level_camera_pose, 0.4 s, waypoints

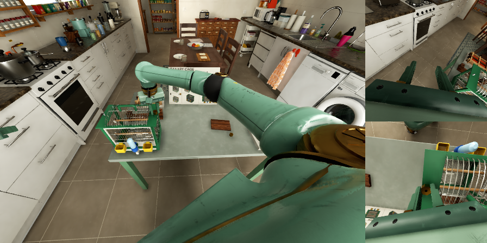R -145 435 473, 0 100 0, -93 0 -36, 22. L -597 318 241, -44 57 69, 84 -1 54, 50. Base. Head -33 47. Camera 694, 0 74 68, 100 0 0
R464609368500600500407500464022 L351580310456557569584499554050 B500500500 E500500

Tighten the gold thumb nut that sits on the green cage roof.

R464609368500600500405500468000
